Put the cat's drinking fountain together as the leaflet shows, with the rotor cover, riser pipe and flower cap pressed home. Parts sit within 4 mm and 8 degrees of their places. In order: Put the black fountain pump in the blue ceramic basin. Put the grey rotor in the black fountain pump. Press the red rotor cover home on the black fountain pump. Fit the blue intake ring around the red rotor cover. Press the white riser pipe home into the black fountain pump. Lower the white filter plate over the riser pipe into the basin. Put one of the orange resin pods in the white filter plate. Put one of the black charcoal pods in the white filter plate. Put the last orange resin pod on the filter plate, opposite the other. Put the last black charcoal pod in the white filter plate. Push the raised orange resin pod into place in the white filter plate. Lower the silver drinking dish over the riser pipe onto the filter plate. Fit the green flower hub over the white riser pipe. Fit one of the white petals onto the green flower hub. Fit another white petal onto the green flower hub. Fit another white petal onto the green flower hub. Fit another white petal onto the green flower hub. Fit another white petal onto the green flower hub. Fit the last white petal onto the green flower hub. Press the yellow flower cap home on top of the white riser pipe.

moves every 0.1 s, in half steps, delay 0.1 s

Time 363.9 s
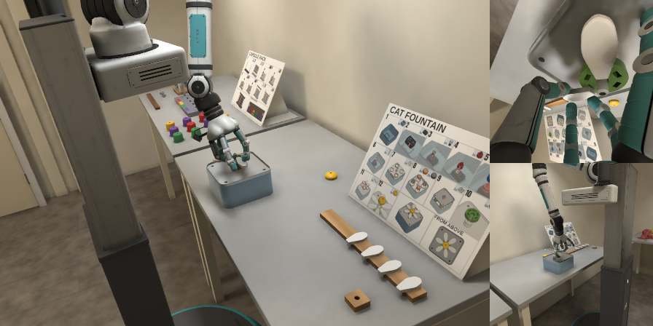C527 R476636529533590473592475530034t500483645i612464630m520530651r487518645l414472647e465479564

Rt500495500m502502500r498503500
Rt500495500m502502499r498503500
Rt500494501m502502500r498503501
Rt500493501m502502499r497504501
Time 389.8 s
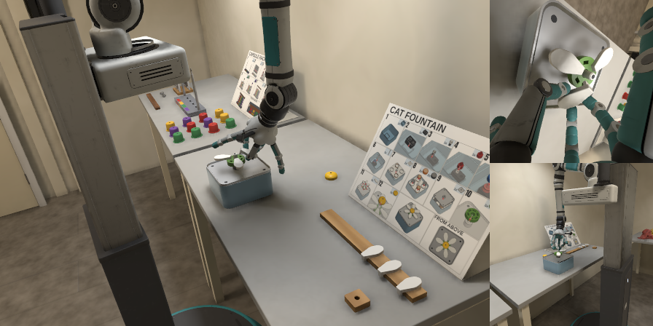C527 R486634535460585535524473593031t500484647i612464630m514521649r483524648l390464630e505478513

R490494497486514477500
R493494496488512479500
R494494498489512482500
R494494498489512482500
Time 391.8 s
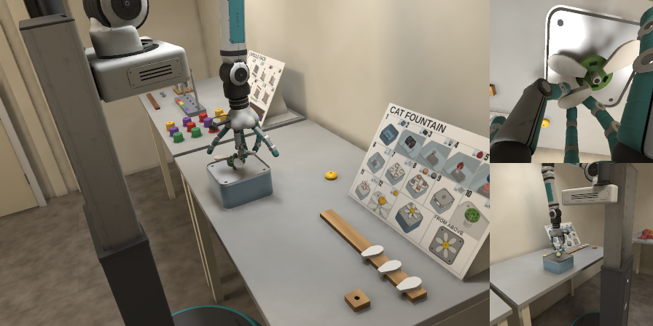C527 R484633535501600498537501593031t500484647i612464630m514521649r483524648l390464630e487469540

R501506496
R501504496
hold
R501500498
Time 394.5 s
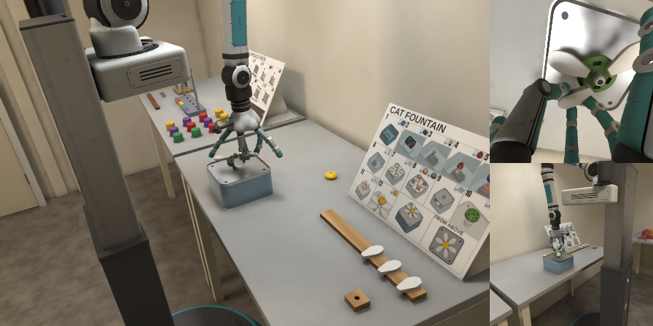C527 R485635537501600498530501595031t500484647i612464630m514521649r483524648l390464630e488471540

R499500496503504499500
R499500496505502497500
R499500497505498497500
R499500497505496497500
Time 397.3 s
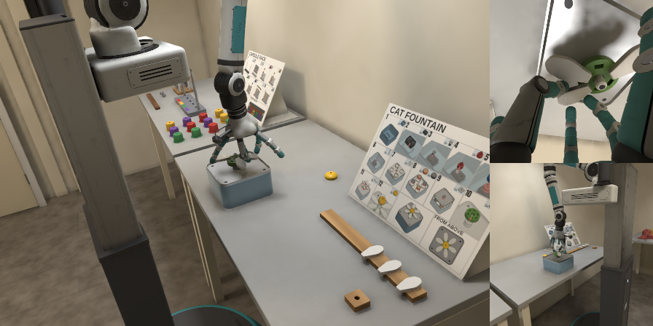C527 R485636537509599514519485597040t500479647i612464630m517524649r480526648l390464630e492474537

Rt500501500r500501499
Rt500501500m502502500
Rr501500499
Rm501501499
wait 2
R499486497m500499499
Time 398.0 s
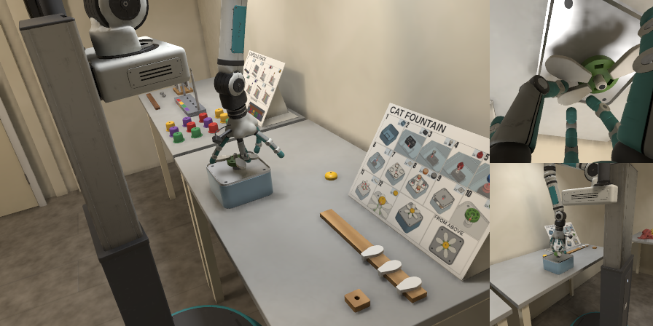C527 R485636537509599514519485597041t500480647i612464630m519526648r481527647l390464630e492474537

R501472496
R507462490495494503500m499499499
R516460484491490503500m499499499
R521468480488486505500
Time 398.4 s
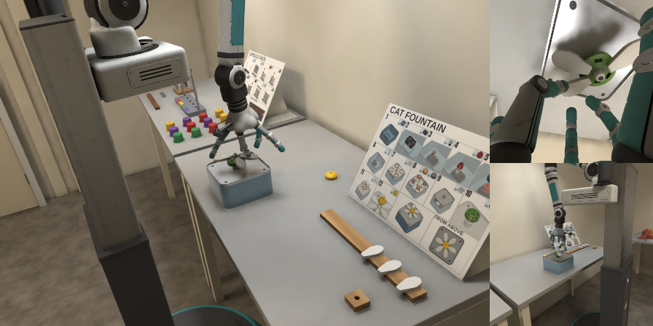C527 R486630536507599512516487598040t500480647i612464630m518525647r481527647l390464630e490468535

R524476478487486506500
R521482480488488505500
R516486482491490503500
R511490487493492502500
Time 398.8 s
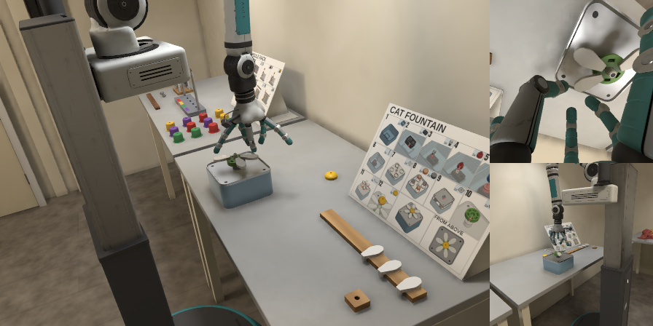C527 R490626532503600504507496600040t500480647i612464630m518525647r481527647l390464630e489461530

R507492490493494502500
hold
hold
hold
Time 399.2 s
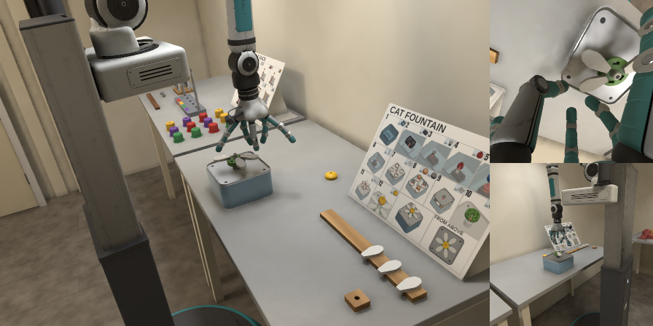C527 R492624530502600500504500600040t500480647i612464630m518525647r481527647l390464630e488460529

Rt500497499l505501504
Rl505502504
Rt500497499l505502504
Rt500495500l505502504
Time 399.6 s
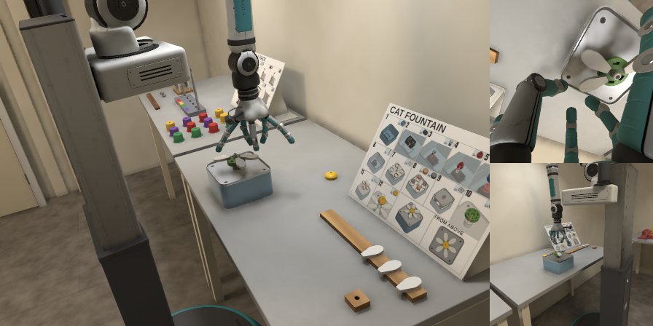C527 R492624530502600500504500600041t500477646i612464630m518525647r481527647l394466634e488460529

Rt500494501l505501504
Rt500494501l505501503
Rl505501503
Rl505502503
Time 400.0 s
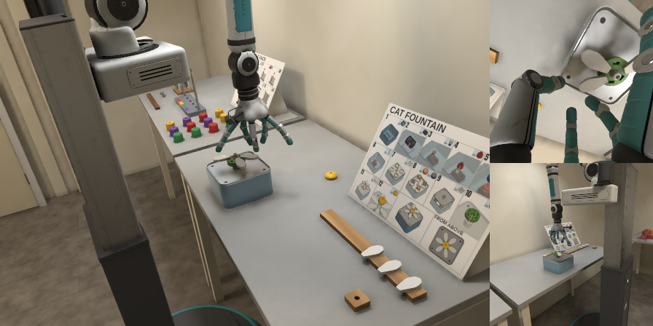C527 R492624530502600500504500600046t500471646i612464630m518525647r481527647l399467637e488460529

Rt500499500
Rl503501502
Rl503501502
hold
R502498492500498500500l503501502
R517498474500496500500l503501502
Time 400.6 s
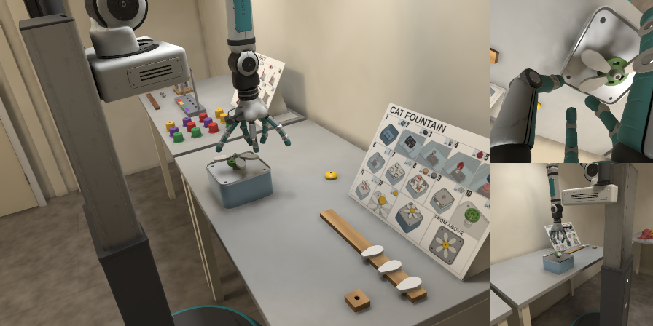C527 R492624530502600500503500600046t500470647i612464630m518525647r481527647l405469641e488460529

R532500452501492503500l503501502
R552502424501488503500l503501502
R565504401499486502500l503501502
R568508394499484502500l504501502
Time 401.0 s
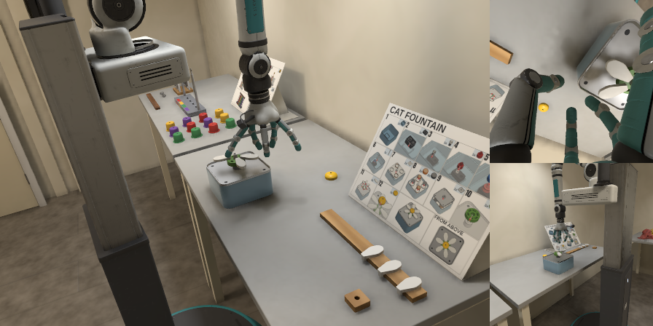C527 R503625515500600500495500600046t500470647i612464630m518525647r481527647l409470644e496461512

R567512396500484500500l504501502
R565512401500486500500l504501502
R564510407500486500500l503501502
R566510408501486498500
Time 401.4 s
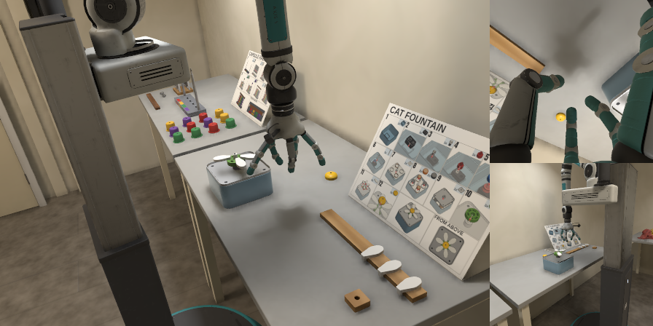C527 R515628496500600500485500599046t500470647i612464630m518525647r481527647l413472646e501464497

R567512402501486498500
R569520398500486500500
R572530399500488500500
R573538404498488499500
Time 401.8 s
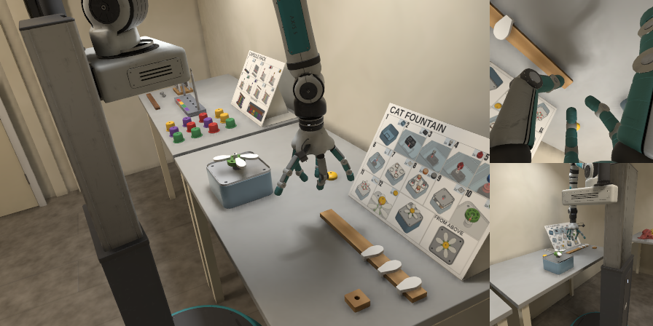C527 R532633472499600501473499596046t500470647i612464630m518525647r481527647l414472647e505472476

R572542408498488499500
R570544407499490497500
R570544407499490497500
R559546420498492499500
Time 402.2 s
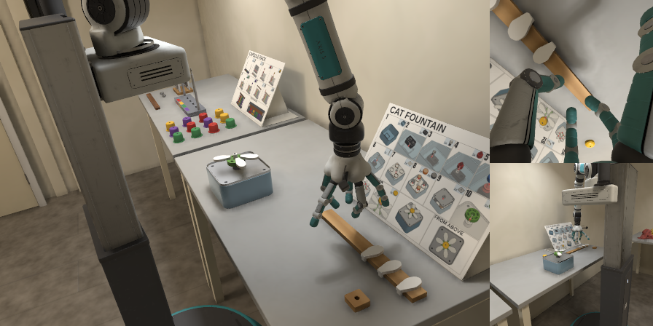C527 R549643451500600501465499594046t500470647i612464630m518525647r481527647l414472647e508488464

R546546443498494499500
R529544467
R516542484
R508536494
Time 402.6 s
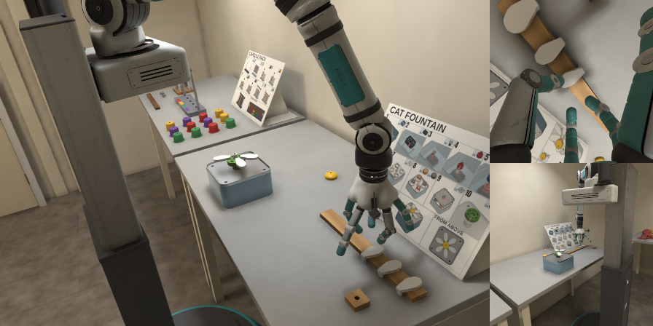C527 R556653442499600500463499593046t500470647i612464630m518525647r481527647l414472647e509502460

R505528497
R503516499
hold
hold
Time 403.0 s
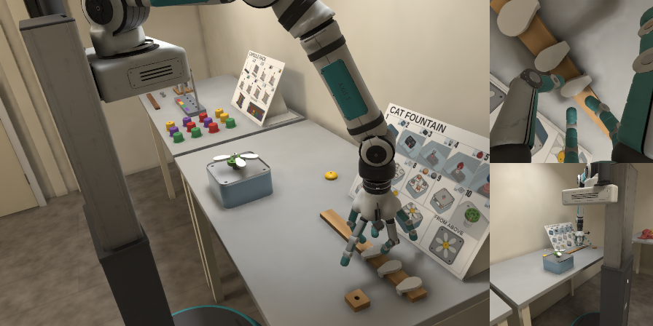C527 R557658441500600500463500593046t500470647i612464630m518525647r481527647l414472647e509507460

hold
hold
hold
R497498503
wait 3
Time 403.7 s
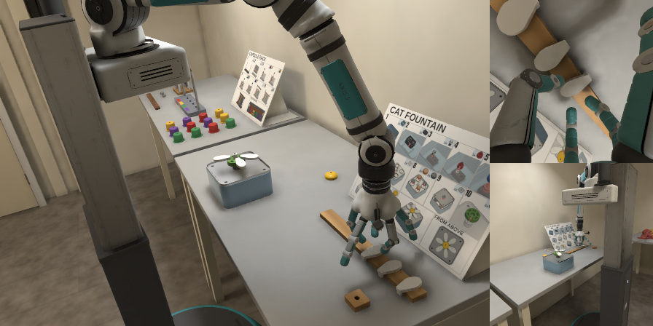C527 R557658442500600500463500593046t500470647i612464630m518525647r481527647l414472647e509507460

R496506499
R497514497500502500500
R496518499
R498516499
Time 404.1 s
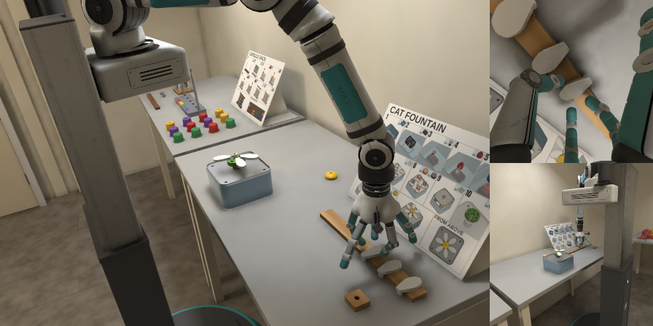C527 R557661441499600500464500593046t500470647i612464630m518525647r481527647l414472647e509510459

R497512501
R497506501
R497502501
hold
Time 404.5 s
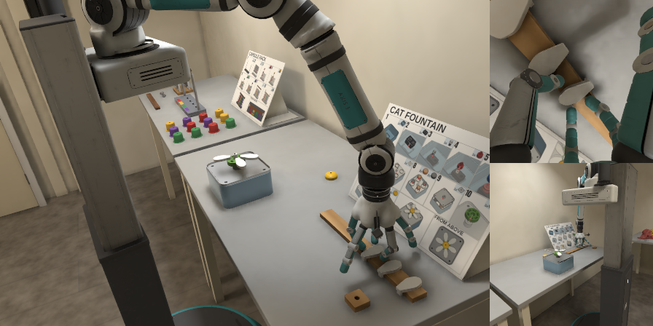C527 R557663441500600500464500593046t500470647i612464630m518525647r481527647l414472647e509512459

hold
R498498499
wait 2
Rt500504502m498497501r502497501
hold
Rt500505501
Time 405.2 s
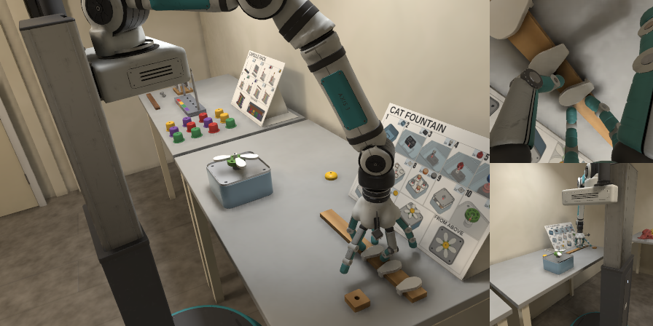C527 R557663441500600500464500593044t500471648i612464630m517524647r481526648l414472647e509512459

Rt500505501m498497501r502497501
Rt500505501r502497501
Rt500505500m498497500r502497500
Rt500507499m497496499r502496499
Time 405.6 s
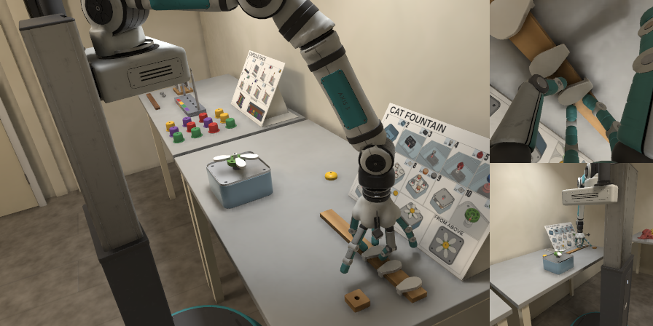C527 R557662441500600500464500593035t500476649i612464630m515521648r484523649l414472647e509512459

Rt500510497m497495499r502496499
Rt500512495r502496499
Rt500514493m497494498
Rt500513493m496493497
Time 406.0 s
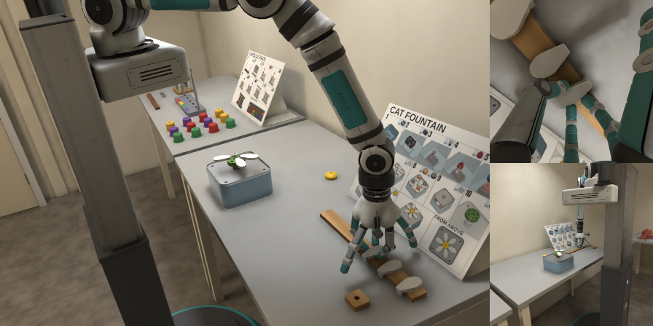C527 R557663441500600500464500593030t500481649i612464630m514520649r485521649l414472647e509512459

Rt500513493m497492497
Rt500512493
R495504503t500512493
R495506503
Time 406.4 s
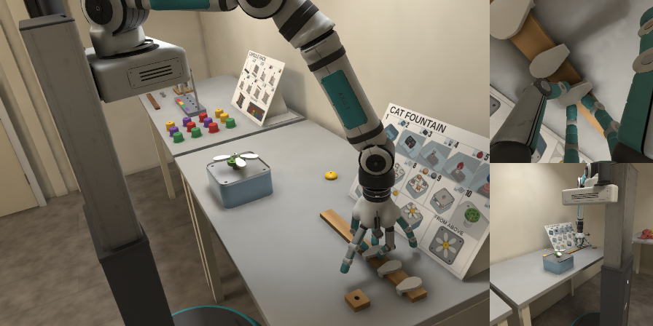C527 R557662441500600500464500593029t500483647i612464630m513520649r485522649l414472647e509512459

hold
R496508501
hold
Rt500501500
R495508503t500502500m498495499
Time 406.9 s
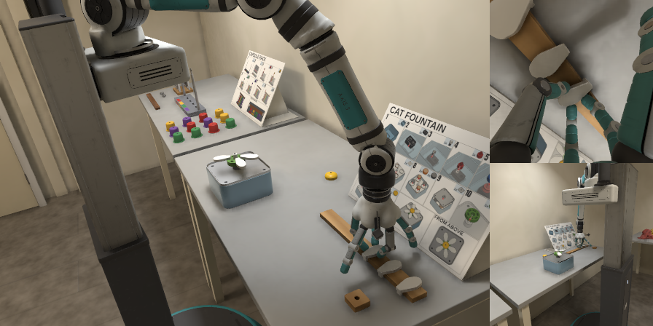C527 R557663441500600500464500593029t500483647i612464630m513520649r485522649l414472647e509512459

Rt500504499
Rt500508497r501498500
R496506501t500508496m499497499
R496500501
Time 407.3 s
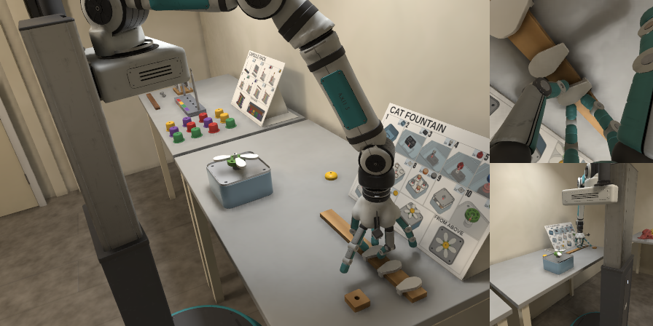C527 R557663441500600500464500593030t500481648i612464630m513519649r485521649l414472647e509512459

R496494501m499498500
R497488501m499497499r502498499
R497482501
R496476501m498494498r502496499
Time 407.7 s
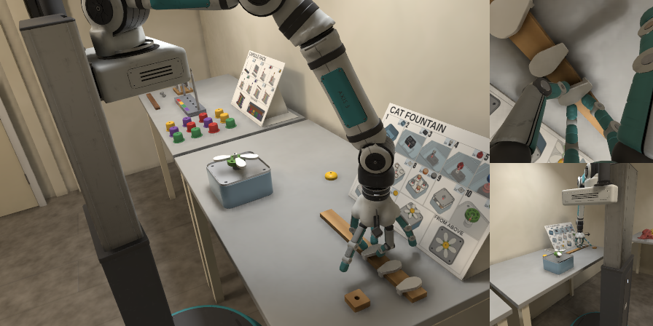C527 R557661441500600500464500593031t500483647i612464630m514521650r485523649l414472647e509511459

R493474502
R493472502
R492480504
hold
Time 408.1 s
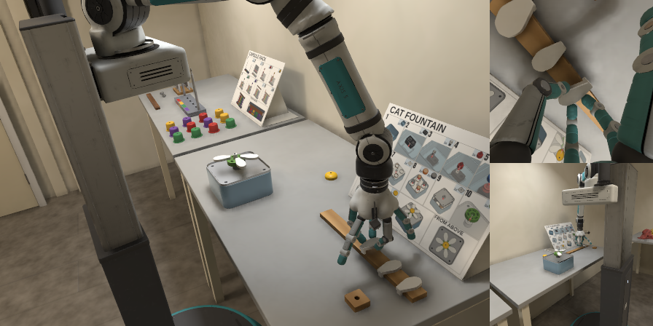C527 R556656442500600500464500593031t500483647i612464630m514521650r485523650l414472647e509505459

R497496501
hold
hold
hold
R483496513500498500500
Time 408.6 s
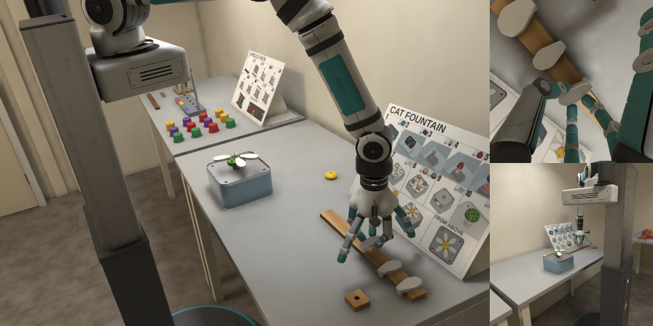C527 R556655442500600500464500593031t500483647i612464630m514521650r485523650l414472647e509504460

R469494530500496500500
R455490548501492498500
R442490563501490498500
R437490570500490500500
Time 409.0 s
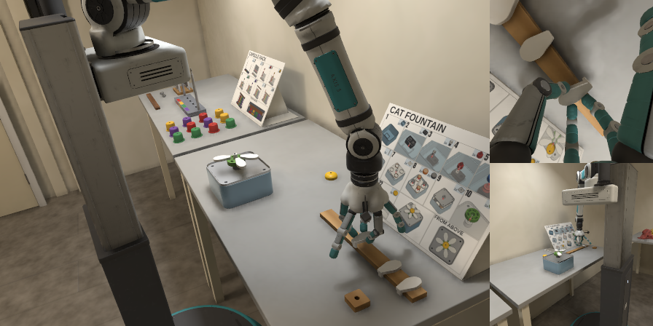C527 R549654450500600500460500591030t500483647i612464630m514521650r485523650l414472647e509497464

R439492571500492500500
R441494573500492500500
R443496574502490501500
R444496575502490501500
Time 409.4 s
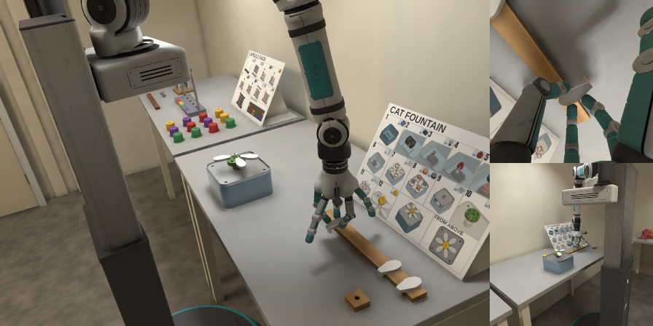C527 R537653463500600500454500589030t500483647i612464630m514521650r485523650l414472647e510492470

R445494573500490500500
R443494574500490500500
R444490575499490502500
R451484574499490502500
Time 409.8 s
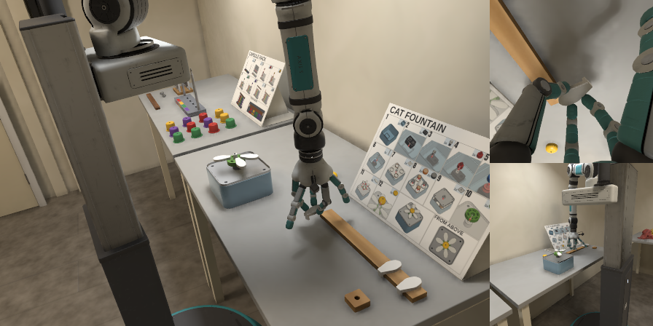C527 R525652480500600500448500585030t500483647i612464630m514521650r485523650l414472647e511489481

R455480574500490500500
R459480569500490500500
R464482560502492501500
R472486548502494501500
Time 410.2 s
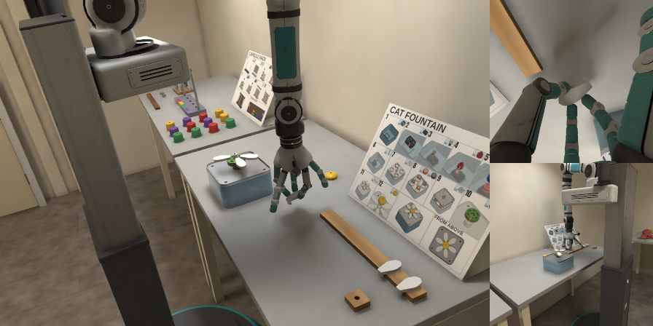C527 R514648497500600500441500580030t500483647i612464630m514521650r485523650l414472647e510483498

R478488535500494500500
R488494517
hold
R499498497502500501500
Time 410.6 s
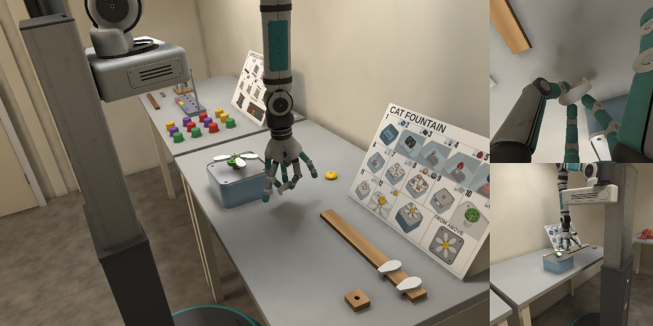C527 R511647504500600500438500579030t500483647i612464630m514521650r485523650l414472647e509482504

R499498497
hold
hold
hold
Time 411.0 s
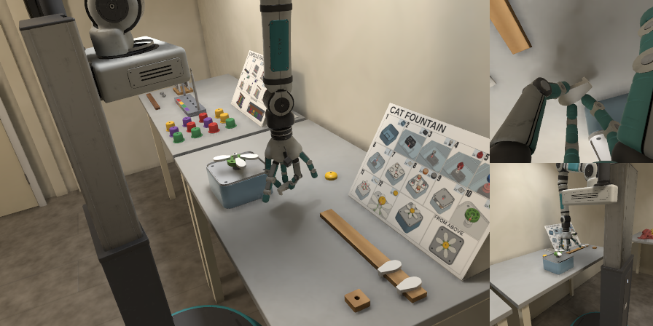C527 R511647504500600500438500578030t500483647i612464630m514521650r485523650l414472647e509482503

hold
R499500497
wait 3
R493486510500498500500
R486470523500496500500
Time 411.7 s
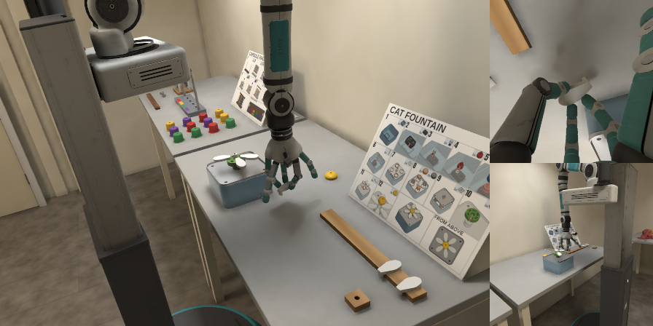C527 R511646504500600500438500578030t500483647i612464630m514521650r485523650l414472647e509481504

R479454538500494500500
R471444550500490500500
R464444558501490498500
R459452560503490499500
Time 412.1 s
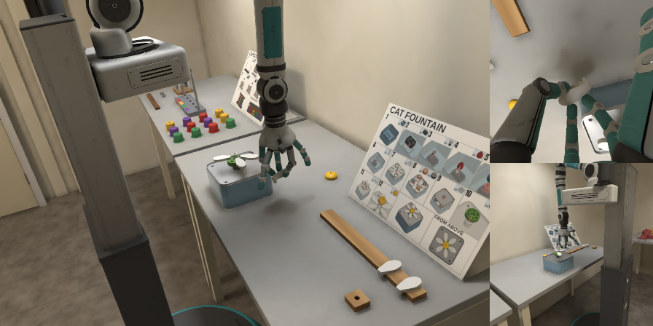C527 R506636513500600500433500575030t500483647i612464630m514521650r485523650l414472647e502470514

R457458562503490499500
R455464561503492497500
R450474564504492495500
R447484565504492495500
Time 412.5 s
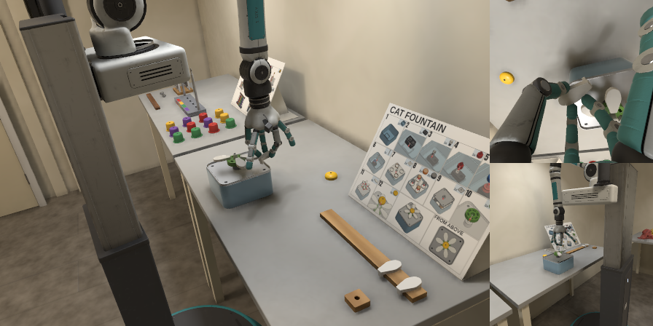C527 R498628526502600501429500571030t500483647i612464630m514521650r485523650l414472647e494464523

R447492565504492495500
R449498561502494494500
R459502550502494494500
R467506538502494494500
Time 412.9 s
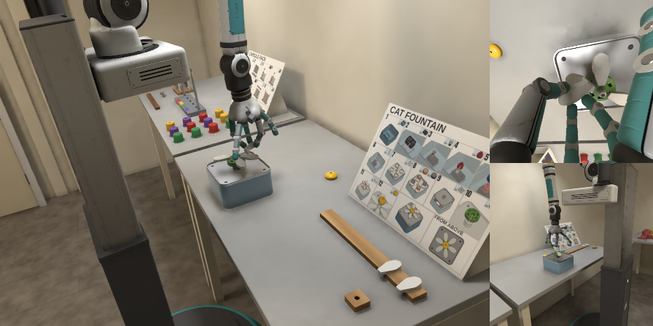C527 R486627542507600503425503566030t500483647i612464630m514521650r485523650l414472647e481462541

R477508526
R483508520503498499500
R489508515503496497500
R491510510
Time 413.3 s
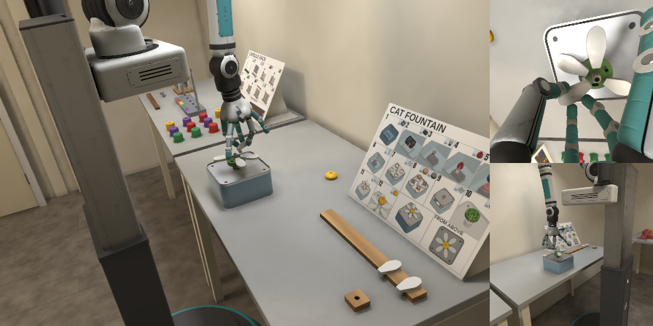C527 R481629548510599504423505564030t500483647i612464630m514521650r485523650l414472647e477465547

R494508504
R497506501
hold
R499500497
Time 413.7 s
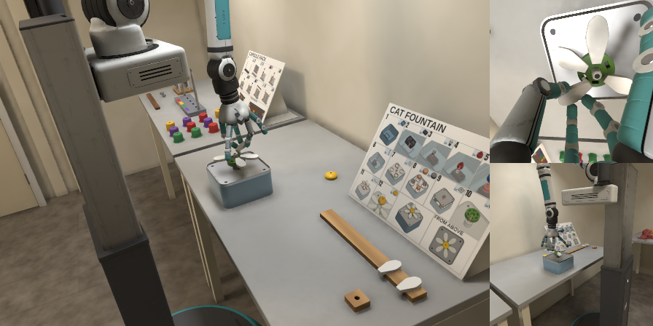C527 R480630549510599505423505563030t500483647i612464630m514521650r485523650l414472647e476466549

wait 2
R501500496
R502502494498502499500
hold
R499502496
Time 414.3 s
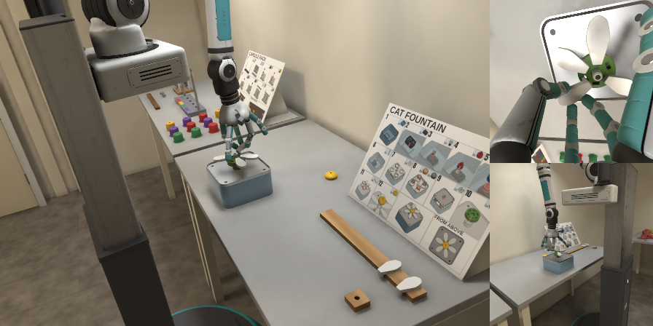C527 R481631549511599504423506564030t500483647i612464630m514521650r485523650l414472647e476467549

R499502497
hold
R499500497
hold
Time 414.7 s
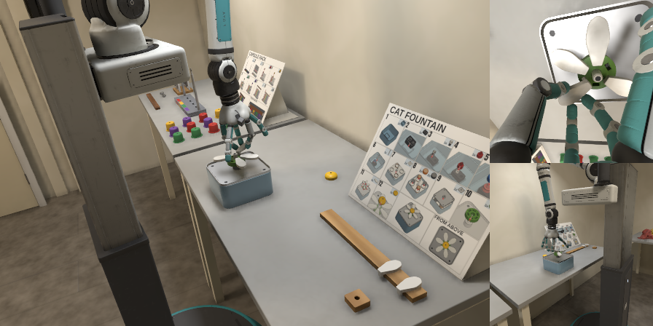C527 R481632549511599504423506564030t500483647i612464630m514521650r485523650l414472647e477467549

R499500497
R499500497
R499500497
R499500497
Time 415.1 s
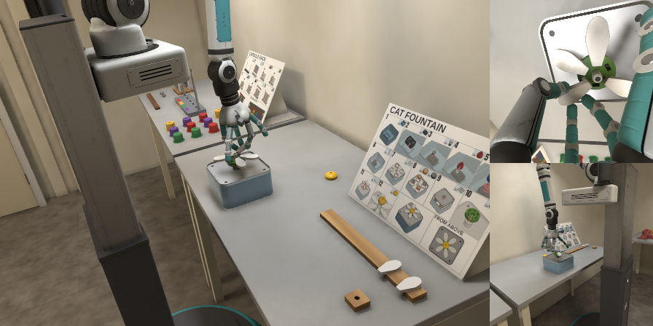C527 R480632549511599504423506564030t500483647i612464630m514521650r485523650l414472647e477468550

hold
R498500499
hold
hold
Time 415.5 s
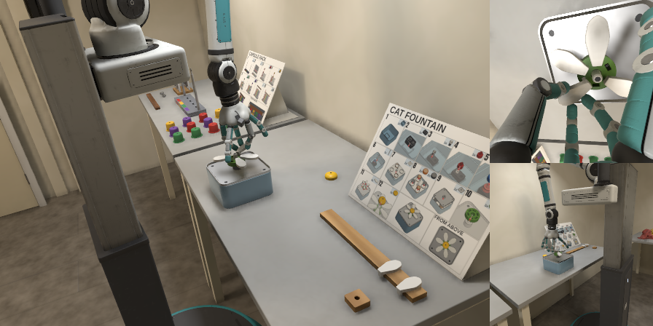C527 R480632549511599504423506564030t500483647i612464630m514521650r485523650l414472647e477468550

hold
R499498497500498500500
hold
R497498497499498502500
R497498497501496503500
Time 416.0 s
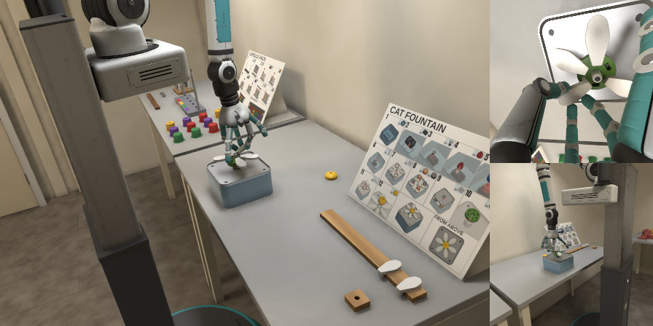C527 R480632549510599504423506563030t500483647i612464630m514521650r485523650l414472647e476468550

R501500498501498503500
R501500496503500505500
R501500496504500506500
R503500497504500508500
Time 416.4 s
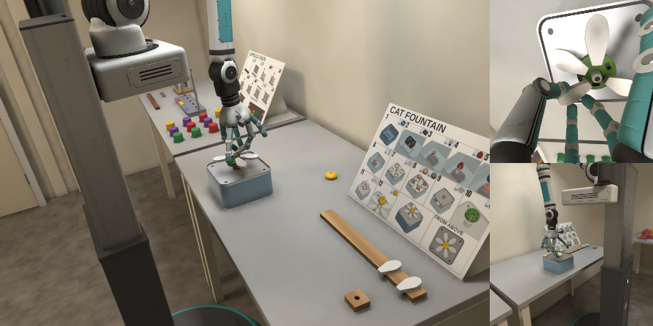C527 R480632549507600505422502562030t500483647i612464630m514521650r485523650l414472647e479468548

R501500496
hold
R499500497
hold
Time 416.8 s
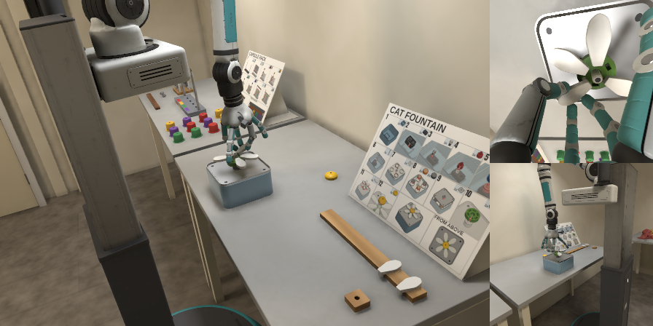C527 R480633549504600506422500562030t500483647i612464630m514521650r485523650l414472647e480468547

hold
R501498496501500503500
R501500496503500505500
R501500496504500506500
